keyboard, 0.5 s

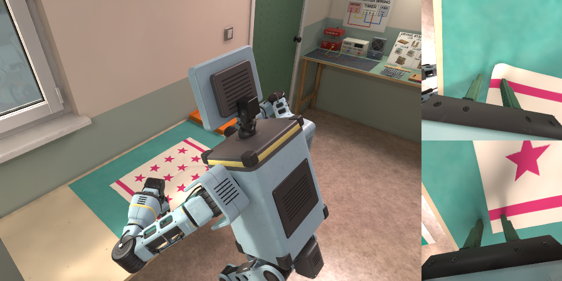R 97 1075 1262, 0 100 0, -73 0 69, 39. L -255 1075 884, -1 100 0, -73 0 68, 38. Base. Camera 1091, -1 58 81, 100 2 0

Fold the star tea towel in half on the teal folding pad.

R> a4 w4 x9 L> a4 w4 x9
